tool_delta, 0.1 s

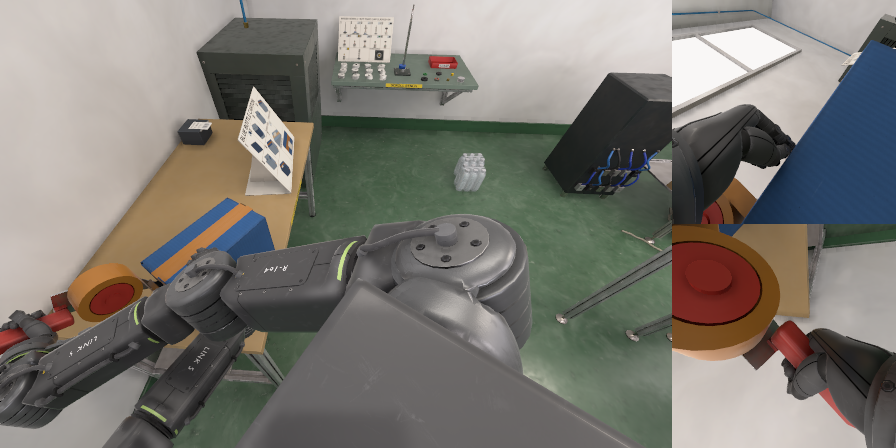R -557 473 201, -59 -32 74, -43 90 5, 0, tips -1 42 92, 17 32 73, 5 29 66, -7 23 67, -17 28 73. L -312 556 356, -63 59 50, 25 77 -59, 0, tips 12 -43 102, 19 -44 106, 3 -42 105, -10 -38 102, -24 -40 92. Base. Head -55 50. Camera 791, 0 77 64, 100 0 0

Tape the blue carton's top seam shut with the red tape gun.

R503499502500499499500t506525485i498493491m500496497r501498497l504496494 L500501503500500500500t502500500i499509497m500501499r500500500l500500500 B500500500
